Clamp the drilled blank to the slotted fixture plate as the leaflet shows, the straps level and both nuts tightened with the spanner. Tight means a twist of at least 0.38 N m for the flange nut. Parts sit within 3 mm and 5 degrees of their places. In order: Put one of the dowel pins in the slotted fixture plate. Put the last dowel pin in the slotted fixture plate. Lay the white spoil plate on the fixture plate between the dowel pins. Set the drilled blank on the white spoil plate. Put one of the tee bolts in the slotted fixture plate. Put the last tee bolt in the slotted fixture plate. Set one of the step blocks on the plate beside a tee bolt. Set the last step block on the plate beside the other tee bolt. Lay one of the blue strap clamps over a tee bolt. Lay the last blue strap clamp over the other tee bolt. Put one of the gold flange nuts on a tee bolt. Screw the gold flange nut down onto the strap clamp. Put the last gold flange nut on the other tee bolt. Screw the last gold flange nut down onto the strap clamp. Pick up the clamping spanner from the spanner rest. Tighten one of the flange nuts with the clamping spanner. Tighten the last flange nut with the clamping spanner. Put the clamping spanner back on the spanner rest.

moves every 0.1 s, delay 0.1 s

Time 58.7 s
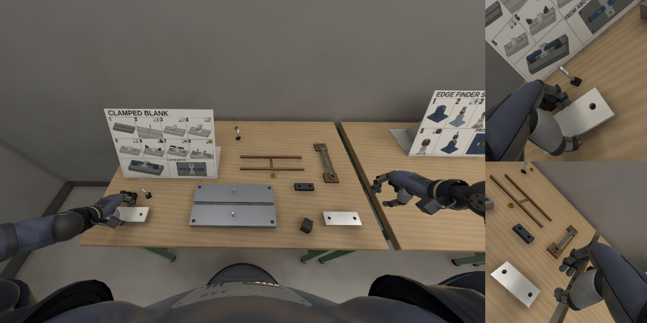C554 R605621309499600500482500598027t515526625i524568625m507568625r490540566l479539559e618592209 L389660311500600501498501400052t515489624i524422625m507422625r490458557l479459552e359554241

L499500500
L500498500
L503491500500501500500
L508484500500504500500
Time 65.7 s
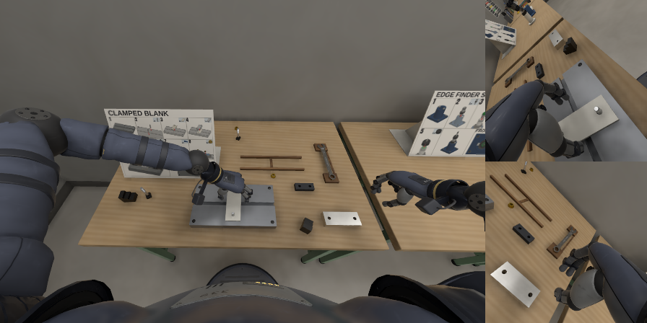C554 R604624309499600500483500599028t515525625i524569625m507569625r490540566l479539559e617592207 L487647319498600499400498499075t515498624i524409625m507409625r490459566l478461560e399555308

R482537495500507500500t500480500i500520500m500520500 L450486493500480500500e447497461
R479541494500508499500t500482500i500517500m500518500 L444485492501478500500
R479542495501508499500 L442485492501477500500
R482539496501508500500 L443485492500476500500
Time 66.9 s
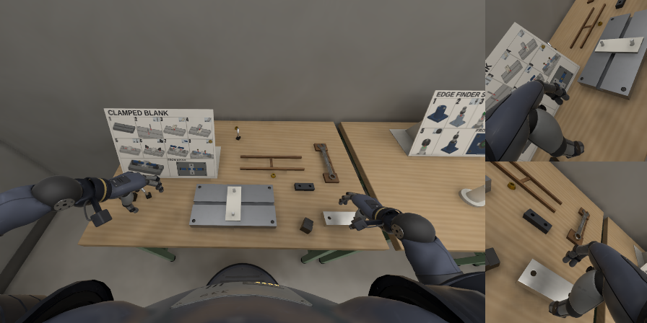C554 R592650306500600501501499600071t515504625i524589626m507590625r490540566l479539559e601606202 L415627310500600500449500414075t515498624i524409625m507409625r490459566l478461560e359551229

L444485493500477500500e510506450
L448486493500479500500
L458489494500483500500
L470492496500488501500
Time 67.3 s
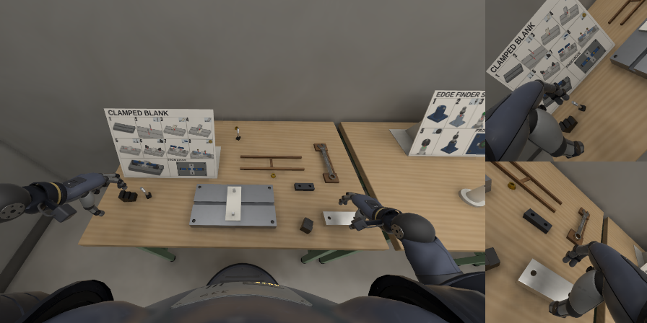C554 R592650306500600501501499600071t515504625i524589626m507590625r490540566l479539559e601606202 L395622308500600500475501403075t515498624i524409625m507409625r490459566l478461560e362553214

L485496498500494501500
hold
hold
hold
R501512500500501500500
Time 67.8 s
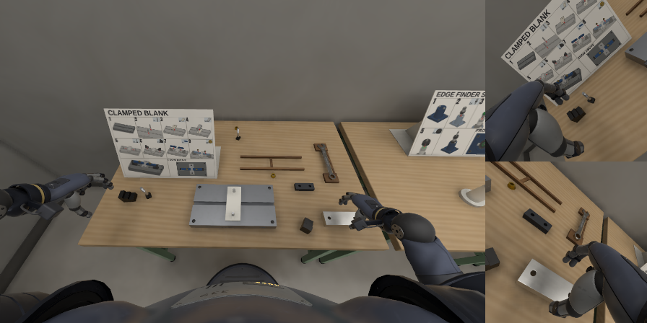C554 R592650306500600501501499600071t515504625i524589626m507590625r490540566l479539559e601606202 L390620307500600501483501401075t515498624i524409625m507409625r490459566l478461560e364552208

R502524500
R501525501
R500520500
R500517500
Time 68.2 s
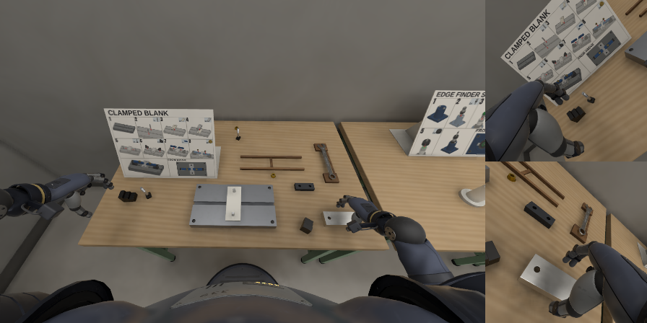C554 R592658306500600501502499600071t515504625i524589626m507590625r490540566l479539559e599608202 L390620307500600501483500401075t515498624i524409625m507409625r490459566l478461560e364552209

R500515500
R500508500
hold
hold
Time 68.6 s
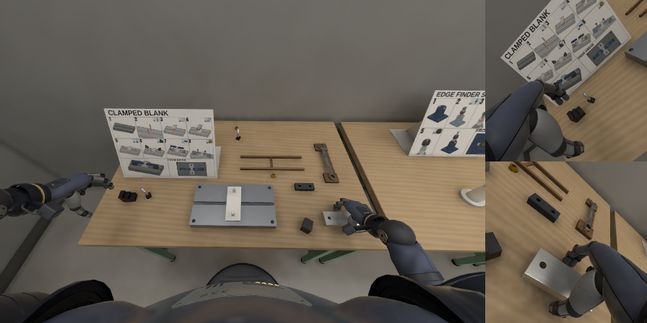C554 R592664306500600501502499600071t515504625i524589626m507590625r490540566l479539559e597609202 L390620307500600501483501401075t515498624i524409625m507409625r490459566l478461560e364552209

Rt500504500i500496500m500495500
hold
Rt500504500i500496500m500495500
R500501500t500504500i500495500m500495500
Rt500504500i500495500m500495500
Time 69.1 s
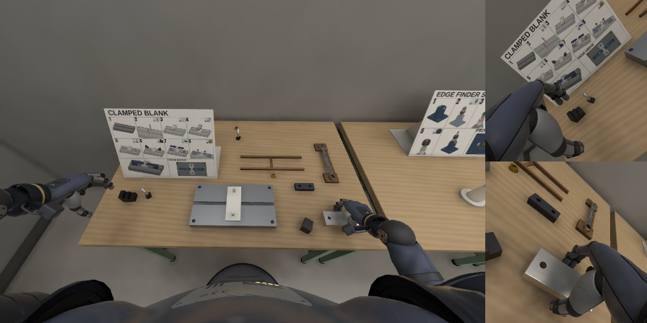C554 R592664306500600501502499600062t515508625i524585626m507585625r490540566l479539559e597609202 L390620307500600501483501401075t515498624i524409625m507409625r490459566l478461560e364552209

Ri500495500m500495500
Rt500504500i500495500m500495500
Rt500504500i500495500m500495500
Rt500504500i500495500m500495500
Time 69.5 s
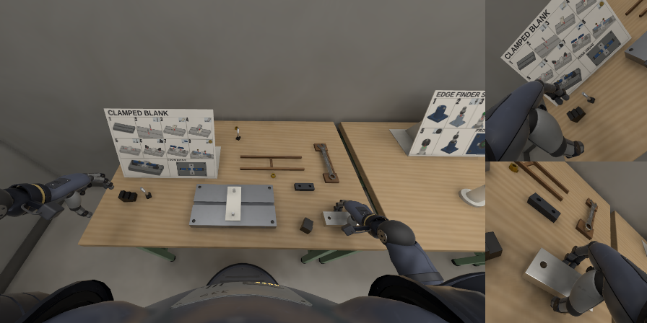C554 R592664306500600501502499600052t515512625i524579626m507579625r490540566l479539559e597609202 L390620307500600501483501401075t515498624i524409625m507409625r490459566l478461560e364552209

Rt500504500i500499500m499500500
Rt500501500i500499500m500499500
Rt501514498i499493499m500493498r500500499l500500499
Rt502527494i499486497m500486496r500500497l500500497
Rt503535490i498481496m499482494l501500497
Rr500500497
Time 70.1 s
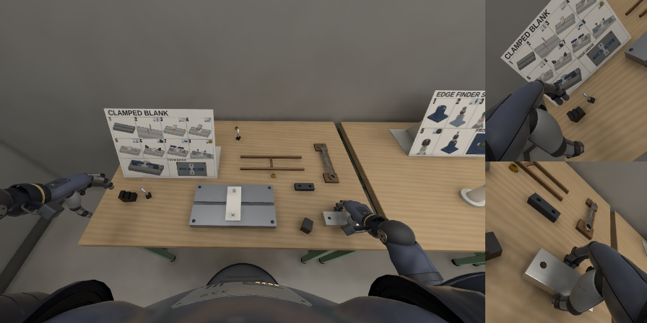C554 R592664306500600501502499600046t515516624i524577625m507577625r490540565l479539558e597609202 L390620307500600501483501401075t515498624i524409625m507409625r490459566l478461560e364552209

Rt503535489i498480495m499481494r500500497l501501498
Rt503535490l500500498
R501499500r500500497l500500498
Ri498480496r500500497l500500498
R500494500500499500500
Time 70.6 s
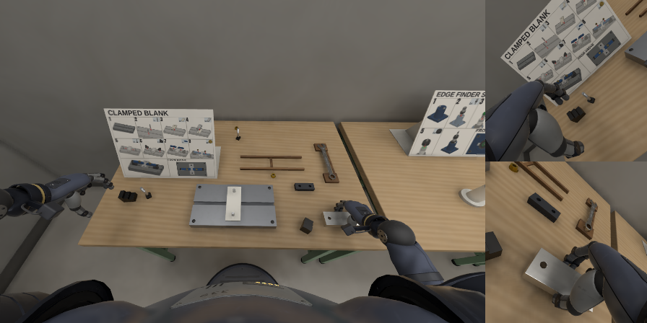C554 R592664306500600501502499600044t515516624i524576625m506576625r490540560l479539554e597609202 L390620307500600501483500401075t515498624i524409625m507409625r490459566l478461560e364552208

R500484500500498500500r500501497l500501498
R496470501501496500500
R489457501501492500500 L499500500
R475459503500485500500t503536489r500501499l500501499
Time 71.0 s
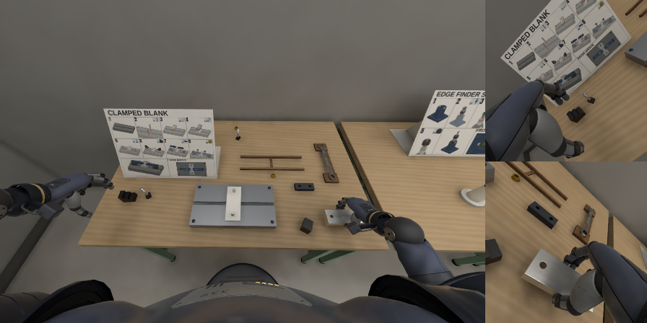C554 R591656306500600501497499600044t515516624i523576626m506576625r490541557l479540552e600607202 L390620307499600501483500401075t515498624i524409625m507409625r490459566l478461560e364552208

R459473506500477500500
R446487508500473500500e518498530
R439494509500472500500r499502499e511507537
R436497509500473500500e505512543
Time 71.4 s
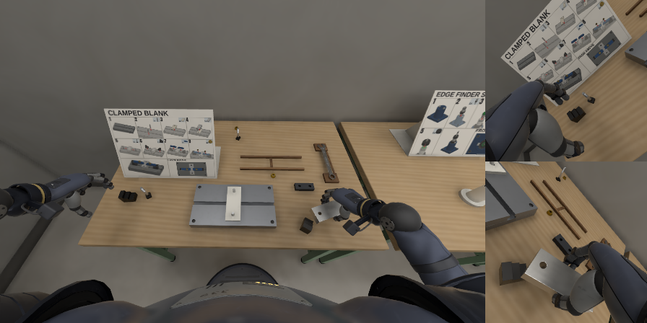C554 R572646309500600501464499593044t515516624i523576626m506576625r490541557l478541551e609603210 L389620307499600501483501401075t515498624i524409625m507409625r490459566l478461560e364552209

R435498509500474501500e498517547
R435498509500474501500e490520549
R435498508500473501500e482523551
R435498509500473501500e475523552
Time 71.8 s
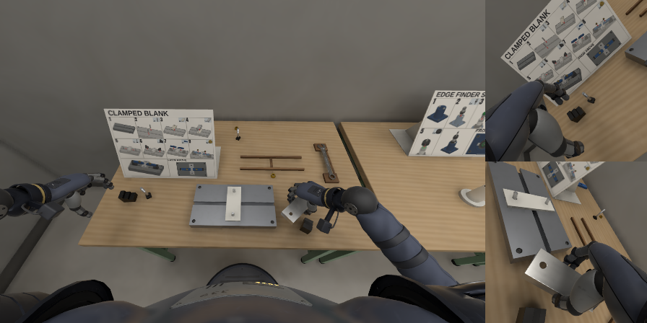C554 R545646312500600501431500572044t515516624i523576626m506576625r490543556l478541551e609610229 L389621307499600501483500401075t515498624i524409625m507409625r490459566l478461560e364552209

R435498509500474501500e468521552
R435497509500474501500e463517552
R434497509500474501500
R436498509500472501500
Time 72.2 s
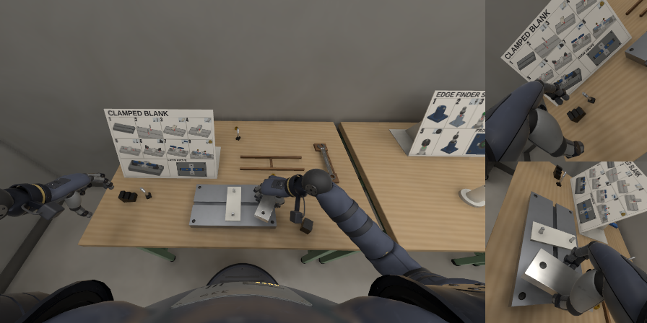C554 R517646316500600500409500540044t515516624i523576626m506576625r490543556l478541551e596619251 L389621307499600501483500401075t515498624i524409625m507409625r490459566l478461560e364552209

R440498508500470501500
R449499507500476501500
R460500505501487501500
R475501502
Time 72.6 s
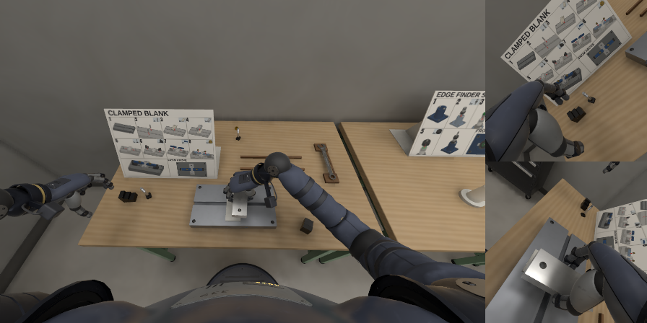C554 R492647320500600500400500503044t515516624i523576626m506576625r490543556l478541551e576620274 L390621307500600500483500401075t515498624i524409625m507409625r490459566l478461560e364552208

R490500500
R499499500500500501500
R501498500
hold
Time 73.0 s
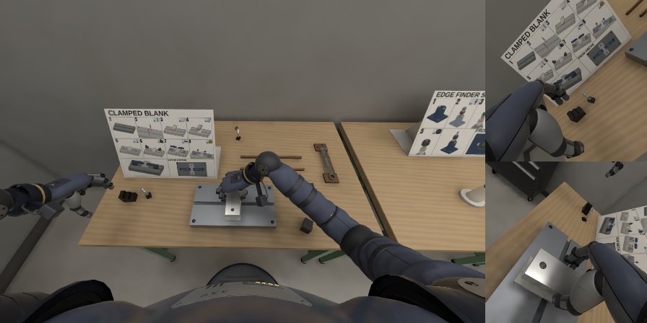C554 R489647320499600500400499502044t515516624i523576626m506576625r490543556l478541551e573620275 L389621307500600501483501401075t515498624i524409625m507409625r490459566l478461560e364552209

R499499500499500500500
R499502500498499499500
R499503500498499499500
R499504500
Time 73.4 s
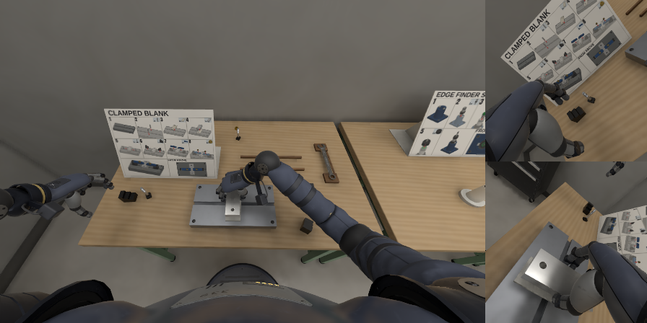C554 R489648320500600498400500502044t515516624i523576626m506576625r490543556l478541551e573620276 L390621307500600501483500401075t515498624i524409625m507409625r490459566l478461560e364552209

R500504499499500500500
R500504499
R500503500
R500503500
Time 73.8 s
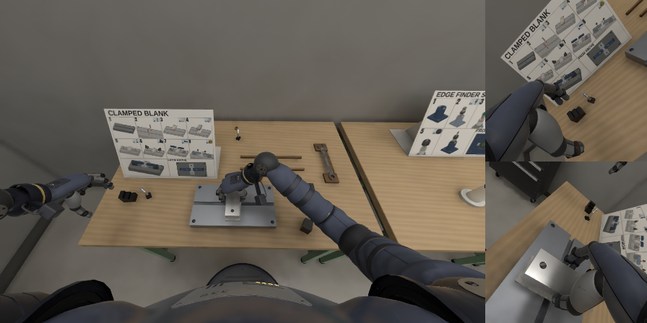C554 R489650320500600497400500501044t515516624i523576626m506576625r490543556l478541551e572620275 L390621307500600501483500401075t515498624i524409625m507409625r490459566l478461560e364552209

R500504500
R501504499
R500504499t502536489m500482495
R500504500
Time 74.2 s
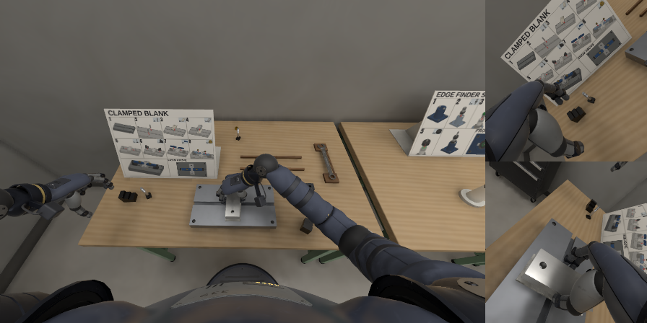C554 R489653320500600497400500502044t515516624i523576626m506576625r490543556l478541551e572621275 L390621307500600501483500401075t515498624i524409625m507409625r490459566l478461560e364552209

R500502500
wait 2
R500500500t502528493i499485497m499486496
Rt500510499i500495499m500495499
Rt500499500i500501500m500501500
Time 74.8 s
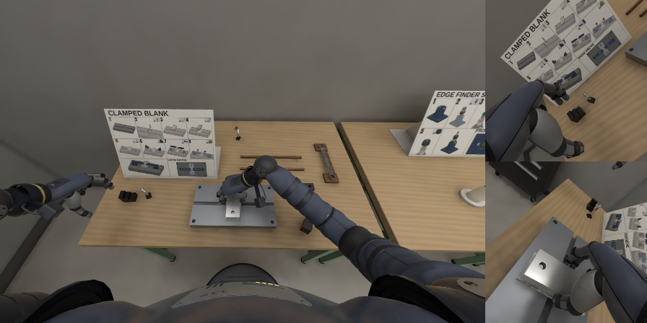C554 R489654320500600497400500502045t514515624i524576626m507576625r490543556l478541551e572621274 L390621307500600501483500401075t515498624i524409625m507409625r490459566l478461560e364552209

Rt500498500i500502500m500502500
Rt500498500i500504500m500503500
Rt500497500i500504500m500504500
Rt500490500i500511500m500511500r500498504l500499502
Rt501490500r500499503l501498505
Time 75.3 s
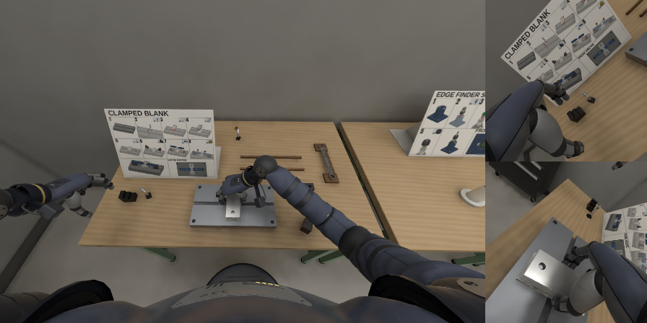C554 R489654320500600497400500502054t514511625i524580626m507580625r490543556l478541551e572621275 L390621307500600501483501401075t515498624i524409625m507409625r490459566l478461560e364552209

Rt501494500r500498507l500499504
hold
R500499500t500501500r500500504l500500502
R501491500r500500502
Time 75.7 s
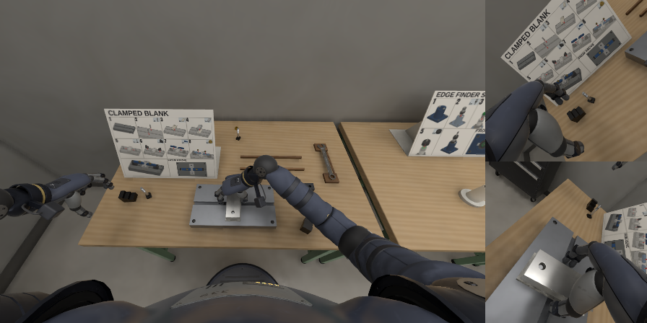C554 R489654320500600497400500502070t515504625i524588626m507589625r490540562l478540556e572621275 L390621307500600501483501401075t515498624i524409625m507409625r490459566l478461560e364552209

R501483500r500500502l501500502
R500482500e498499504
R500486499r500500502l501500502
R500492499
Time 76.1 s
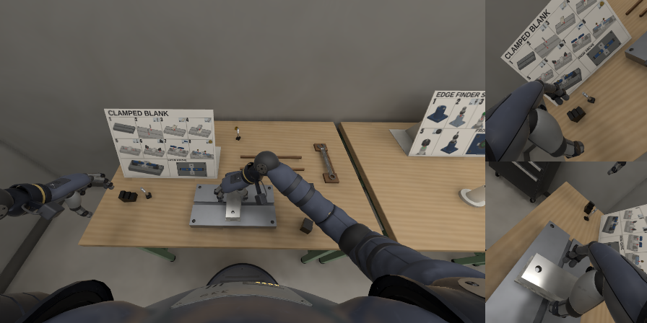C554 R489648320500600497400500502069t515504625i524589626m507589625r490541565l478540558e572620276 L390621307500600501483500401075t515498624i524409625m507409625r490459566l478461560e364552209

hold
Rl500499501
hold
R503500500500501500500 L501501502500501500500t500495500i499504500m500504500
R518496499500506500500 L504510512500510500500t500487500i499512500m500512500
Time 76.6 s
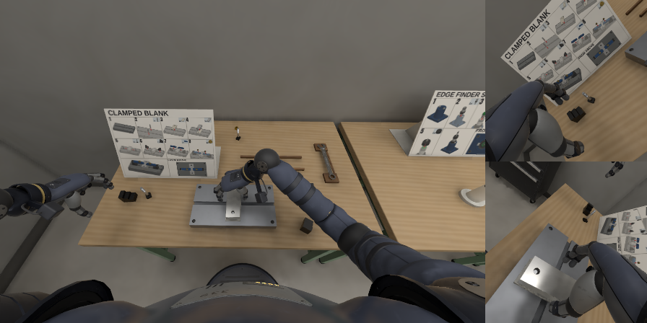C554 R489646320500600497400500502069t515504625i524589626m507589625r490541566l478539560e572620276 L390621307500600501483501401075t515498624i524409625m507409625r490459566l478461560e364552209

R535492497500512500500 L508520524501520499500t500487500i500512500m500512500
R549490496500516500500 L512526532502526499500t500488500i500512500m500512500
R557489495500519500500 L513528535502529499500t500490500i500511500m500511500
R559488495500520499500e542493464 L512529536502530499500t500491500i500505500m500505500
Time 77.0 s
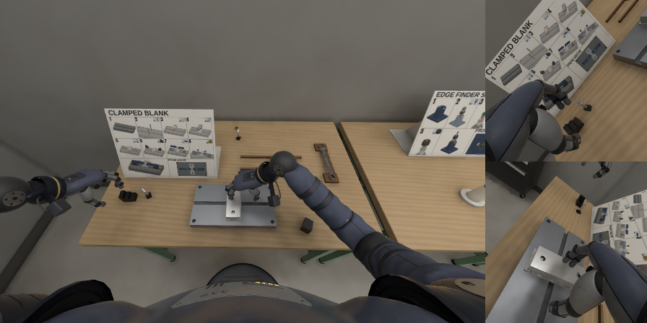C554 R505643318499600497402500520069t515504625i524589626m507589625r490541566l478539560e588619266 L393630318501600502454502411046t515484624i524423625m507423625r490459566l478461560e359551230

R559487495500520499500e540490463 L510528534502529500500t500498500i500505500m500505500
R558487494500520499500 L508523529502523500500t500498500
R558488494500520500500 L507516521502517499500t500498500
R559488494500520500500 L505508510501510499500t501487498i499507499m499507498r500500498l501500498
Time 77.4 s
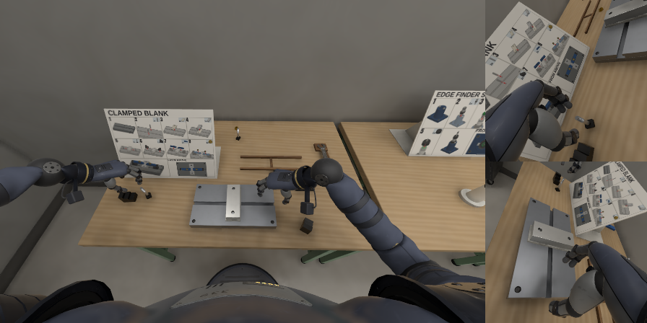C554 R531637316499600498413500549069t515504625i524589626m507589625r490541566l478539560e606613249 L398641331503600503425504434035t515479624i524429625m507429625r490459566l478461560e360552252

R559487494500520499500e532475460 Lt500497500i500502500m500502500r501500500l501500500
R559487494500520499500e526475459 L501499499t500501500i500499500m500499500r500500501
R558488494500520499500e521475459 Ll500500501
R558488494500520499500e514478460
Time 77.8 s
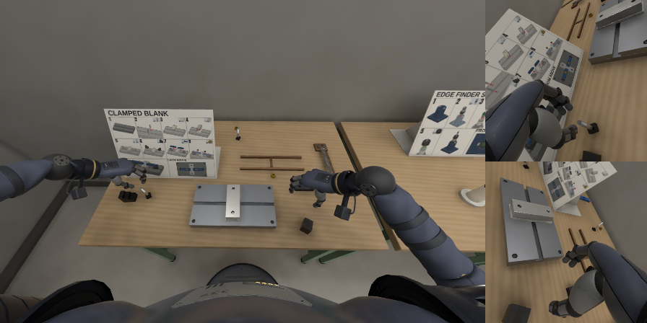C554 R556631314498600499431500573069t515504625i524589626m507589625r490541566l478539560e617602231 L398642333504600503421505439029t515474624i523431625m506431625r490460566l479461559e360553255

R559488495500520499500e505485462
R559488495500520499500e498491466
R559488495500520499500e494496471
R558489494499520499500e492499477
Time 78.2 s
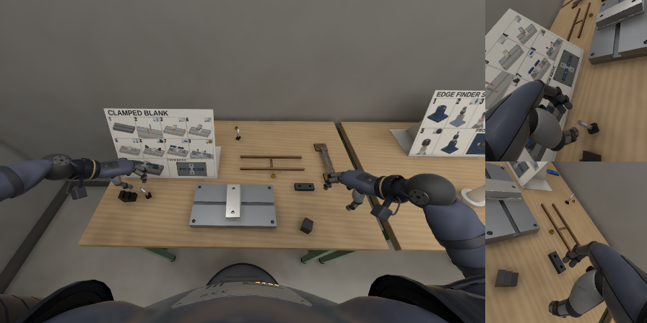C554 R581626311499600500456499590069t515504625i524589626m507589625r490541566l478539560e617597216 L398642333504600503421505439032t515476624i523430625m506430625r490460566l479461560e360553254

R555490494499519499500
R544492496499515499500
R531495497500511499500
R516498498
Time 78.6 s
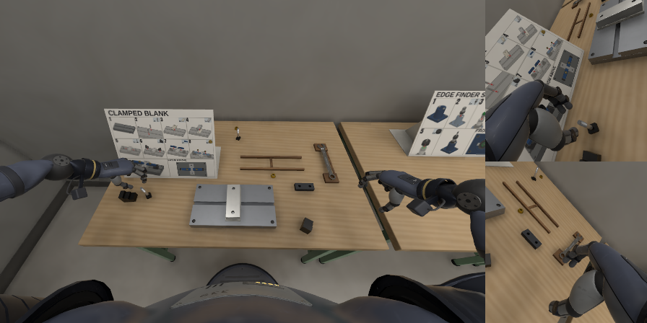C554 R602621309499600500479500598069t515504625i524589626m507589625r490541566l478539560e615597210 L398642333504600503421505439032t515476624i523430625m506430625r490460566l479461560e361553254

R505500499
hold
R500500500
L500501500500501500500
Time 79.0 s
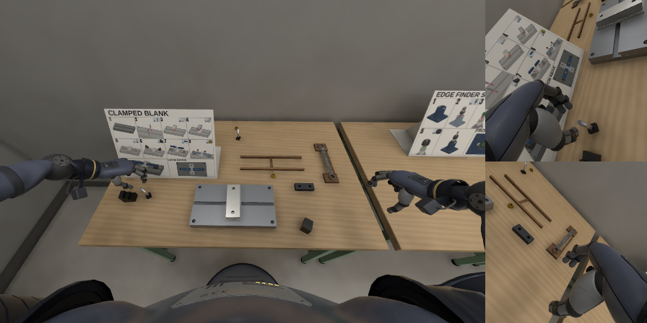C554 R604621309500600500482500598069t515504625i524589626m507589625r490541566l478539560e615597210 L398642333504600503421505439032t515476624i523430625m506430625r490460566l479461560e361553254

L500505500500505500500
L500510499500509500500
L500512499500510500500
L500513500500508500500
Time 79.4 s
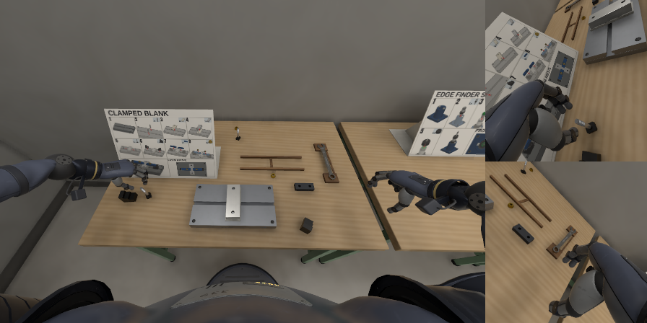C554 R604621309500600500482500598069t515504625i524589626m507589625r490541566l478539560e615597210 L398645333504600503416505446032t515476624i523430625m506430625r490460566l479461560e361554257

L500515500
L501517499
L500517499
R500500500 L500517500
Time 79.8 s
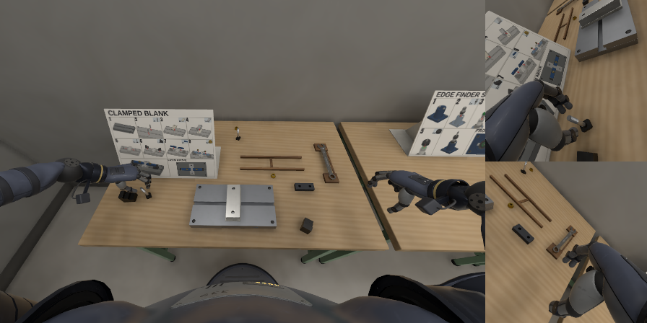C554 R604621309500600500482500598069t515504625i524589626m507589625r490541566l478539560e615597210 L399652332504600502413505451032t515476624i523430625m506430625r490460566l479461560e362556260

L500517500
L500515500
L500509500
hold
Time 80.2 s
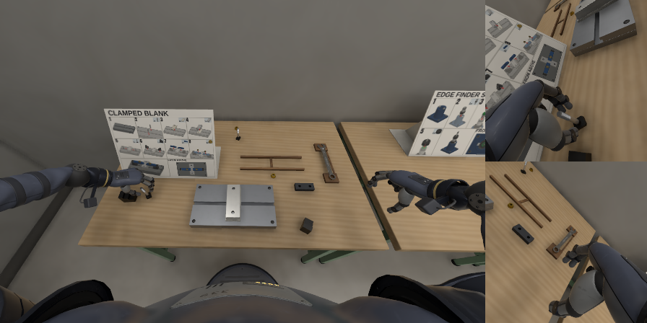C554 R604621309500600500482500598069t515504625i524589626m507589625r490541566l478539560e615597210 L399659332504600502413505451032t515476624i523430625m506430625r490460566l479461560e364560263

hold
hold
L500500500500501500500
Lt500496500i500504500m500504500
Li500505500m500505500
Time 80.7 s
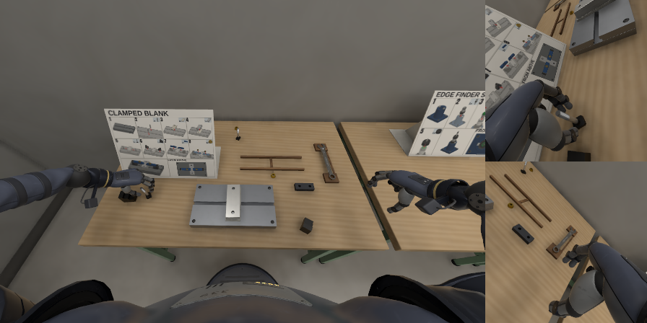C554 R604621309500600500482500598069t515504625i524589626m507589625r490541566l478539560e615597210 L398659333504600503413505451032t515476624i523430625m506430625r490460566l479461560e364560264

Lt500496500i500505500
Lt500496500i500505500m500505500
Li500505500m500505500
Lt500497500i500505500m500505500
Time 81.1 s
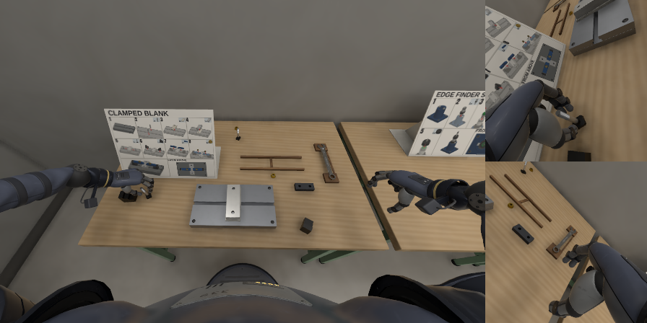C554 R604621309500600500482500598069t515504625i524589626m507589625r490541566l478539560e615597210 L399659333504600503413505451020t515471624i523436625m506436625r490460566l479461560e364560264

Lt500497500i500505500m500505500
Lt500497500i500505500m500505500
Lt500496500i500505500m500505500
Lt500496500i500506500m500505500
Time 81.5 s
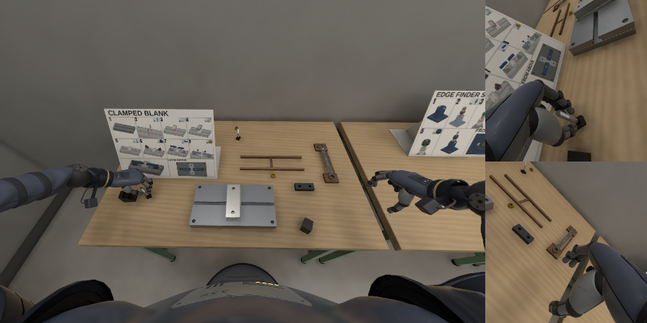C554 R604621309500600500482500598069t515504625i524589626m507589625r490541566l478539560e615597210 L399659333504600503413505451012t515468624i524441626m506441625r490460566l479461560e364560264

Lt500496500i500506500m500505500
Lt500496500i500505500m500505500
Lt500499500i500502499m500501500
Lt500495498i499503498m500501498r500500498l500500499
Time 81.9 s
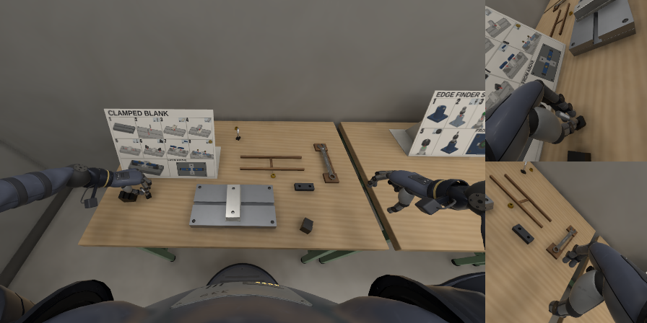C554 R604621309500600500482500598069t515504625i524589626m507589625r490541566l478539560e615597210 L399658333504600503413505451002t515465625i524447626m506448626r490460566l479461560e364560264

Lr500500497l500500497
Lt501494498i499504499m500502499
Lt501495499r500500497
L500498500i499505499r500500497l501499498
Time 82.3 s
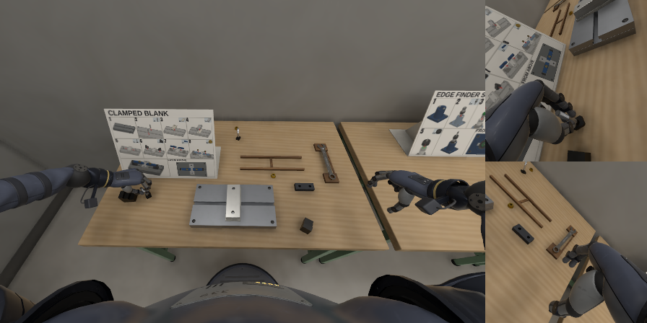C554 R604621309500600500482500598069t515504625i524589626m507589625r490541566l478539560e615597210 L399659333504600503413505451001t515464624i524447626m507447625r490460563l478461557e364560264

L500489500500503500500l501499498
L502481499500508500500
L509482498500516500500r500499499l500499499
L518489495500524500500
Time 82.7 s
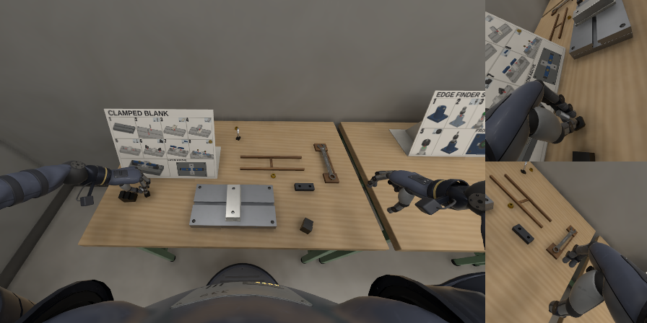C554 R604621309500600500482500598069t515504625i524589626m507589625r490541566l478539560e615597210 L399653332504600502409505459001t515464624i524448626m507448625r490460561l479460555e364559263

L522496495500529500500t501493498m499503499r500499498l500500499
L521499496500531500500l500500499e511503527
L522501495499533500500t502492498i499505498r500499498l500500498
L524501495500533500500m500502499
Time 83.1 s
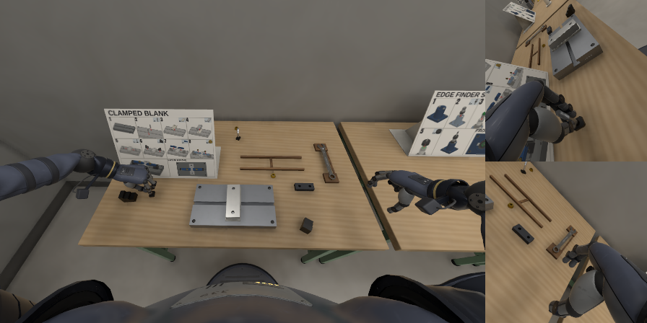C554 R604621309500600500481500598069t515504625i524589626m507589625r490541566l478539560e615597210 L408652330505600501400505501000t515463624i524448626m506449625r490459559l478459554e368560273

L525502493500532500500
L526501494500532500500t500494498m500502499r500500499
L526501494499533501500e520503530
L526502494499533501500e522501530
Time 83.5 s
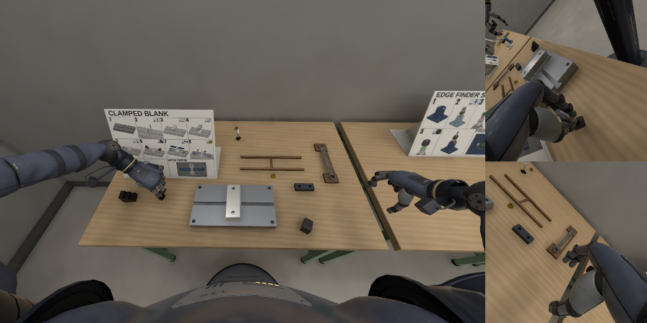C554 R604621309500600500482500598069t515504625i524589626m507589625r490541566l478539560e615597210 L419653327505600498412505548000t515462624i525448626m506449625r490458558l478459553e375562285

L526502494500532500500e523501529
L526502494500532500500
L526502493500532500500
L526501494500532500500
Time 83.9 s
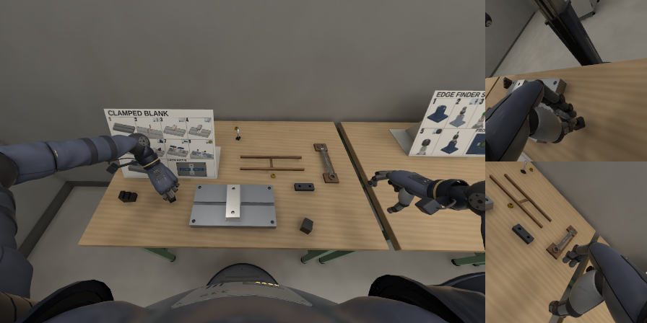C554 R604621309500600500482500598069t515504625i524589626m507589625r490541566l478539560e615597210 L430654324503600496445505584000t514462624i525448626m506449625r490458558l478459552e385563296

L526501494500532500500e529501525
L525501494500531501500e529499523
L521501495500526501500e525500518
L516501496499519500500e520501513
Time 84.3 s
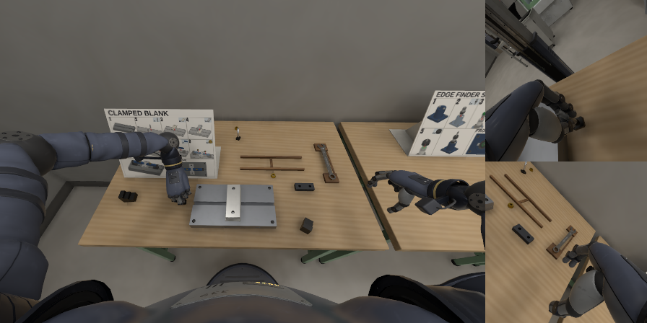C554 R604621309500600500482500598069t515504625i524589626m507589625r490541566l478539560e615597210 L440654322501600496484504599000t514462624i525448626m506449625r490458558l478459552e394563304

L508500497499511500500
hold
hold
L500500500
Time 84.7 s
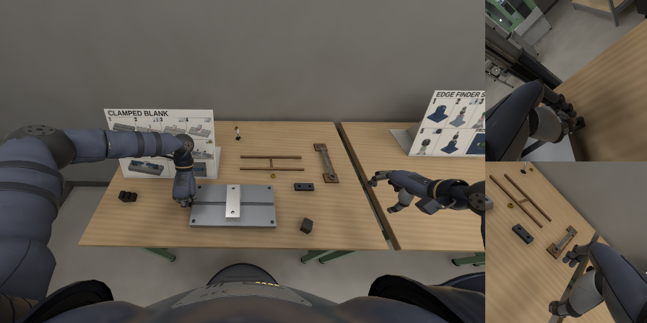C554 R604621309500600500481500598069t515504625i524589626m507589625r490541566l478539560e615597210 L444654321500600495503505600000t514462624i525448626m506449625r490458558l478459552e400564307

L500500500500499499500
L500500501499496497500
L500499501497494495500
L499499501496492493500
